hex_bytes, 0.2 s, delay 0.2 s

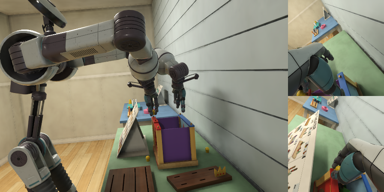R 28 253 1365, 0 100 3, 38 -3 93, 8, tips 21 43 153, 29 69 154, 6 72 154. L 199 242 1371, 0 100 0, 8 0 -100, 86, tips 21 14 152, 21 -130 153, 8 -54 93. Base. Camera 1252, -1 11 99, 100 9 0

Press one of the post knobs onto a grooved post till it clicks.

80B804813800800800FFF80080080080080080080080080080080080080080080047E800800800800800800800800800800800800
